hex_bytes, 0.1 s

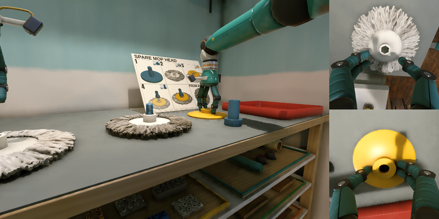R 170 84 617, 0 100 0, -25 0 97, 58, tips 0 -38 145, 12 37 146, -12 37 146. L -282 12 245, -2 100 0, 55 2 -83, 64, tips 0 41 145, 12 -40 147, -12 -40 146. Base. Camera 112, 0 14 99, 100 0 0

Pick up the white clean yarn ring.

80080080080080080082D8008008008008008008008008008008008008008008007C8800800800800800800800800800800800800
